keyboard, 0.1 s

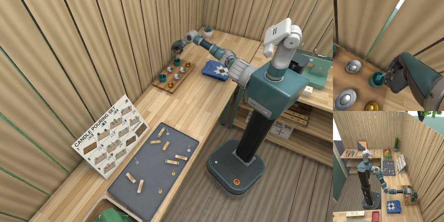R 14 1051 1384, -10 99 3, -84 -10 54, 0, tips 17 37 106, 19 52 108, 7 43 72, -10 41 64, -22 39 57. Base. Camera 1187, -5 79 61, 100 6 0

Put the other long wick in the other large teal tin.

> f2 w3
